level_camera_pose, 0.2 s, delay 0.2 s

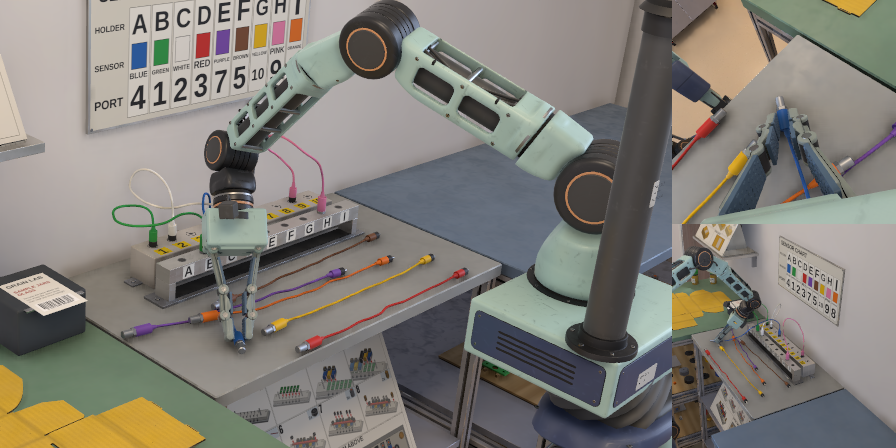R -73 831 1516, 13 79 -60, -97 -1 -23, 14. Base. Camera 855, 4 39 92, 100 -9 0
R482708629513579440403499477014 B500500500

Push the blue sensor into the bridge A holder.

R481699631505592462405492469000
